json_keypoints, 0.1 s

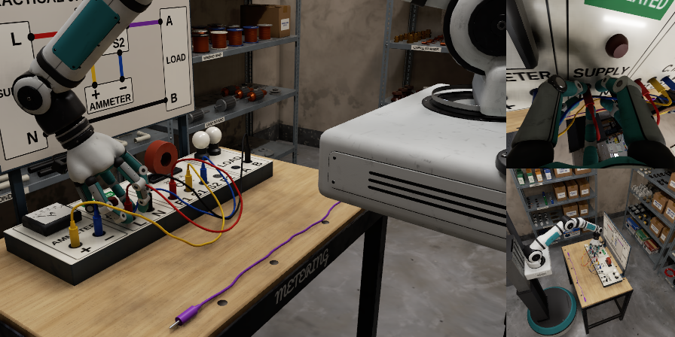R 585 171 862, -33 -36 -87, -57 -66 49, 33, tips 0 -23 144, 24 -8 146, 14 21 146, -15 21 146, -26 -8 146. Base. Camera -137 677 1267, 61 -71 -36, -76 -65 -1
{"arm": {"points": [624.8, 213.7, 967.0, 599.7, 188.1, 849.4, 569.7, 153.4, 875.2], "thumb": [0.0, -22.5, 144.5], "index": [24.1, -7.9, 146.3], "middle": [14.2, 20.5, 145.7], "ring": [-15.1, 20.6, 146.4], "little": [-26.2, -8.5, 146.0]}, "base": [0.0, 0.0, 0.000]}

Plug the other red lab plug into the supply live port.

{"arm": {"points": [623.7, 212.8, 963.6, 602.1, 191.4, 842.8, 564.2, 147.4, 875.9], "thumb": [0.0, -31.1, 148.4], "index": [25.7, -8.2, 146.7], "middle": [21.0, 28.7, 147.3], "ring": [-15.4, 21.2, 146.4], "little": [-32.7, -11.8, 146.6]}}
